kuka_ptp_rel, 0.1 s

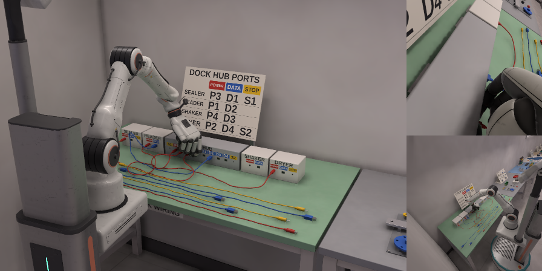R joints -3 35 93 -50 76 105, 646 -57 31, 8 16 -98, -28 -94 -17, 0, tips 21 55 153, 26 80 157, 9 64 89, -14 60 79, -31 60 72. Torso joints 521. Base. Camera -1079 -851 831, 87 36 -35, 38 -92 -1

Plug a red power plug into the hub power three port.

PTP_REL {A1 -0.04, A2 -0.34, A3 0.55, A4 0.03, A5 -0.22, A6 0.23}
SET_base({forward 0.4, left 0.0, turn_left 0.01})
